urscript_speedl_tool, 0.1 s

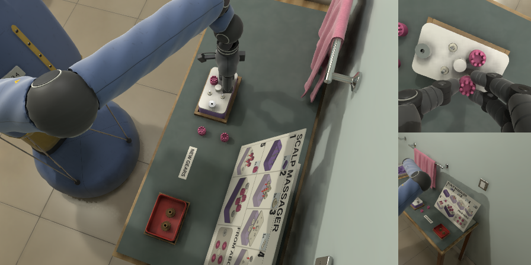R 33 1011 584, 0 100 0, 1 0 100, 12, tips 0 -18 176, 15 18 178, -15 16 177. Camera 1114, -5 93 37, 100 5 0

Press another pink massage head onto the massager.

speedl(in_tool([0.000, 0.000, 0.000, 0.00, 0.00, 0.00]), a=5)
rq_move(255)
set_thumb([0.000, -0.014, 0.011])
set_index([0.000, 0.000, 0.000])
set_middle([0.000, 0.000, 0.000])
